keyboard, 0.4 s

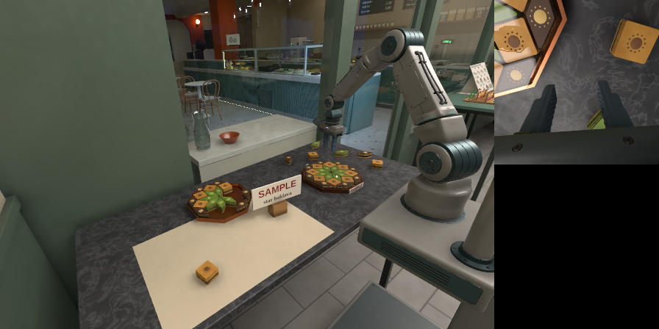R 381 473 1105, 0 100 0, -39 0 92, 44. Base. Camera 1415, -3 44 90, 100 6 0

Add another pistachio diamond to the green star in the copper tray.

> d70 f13 w49 q5
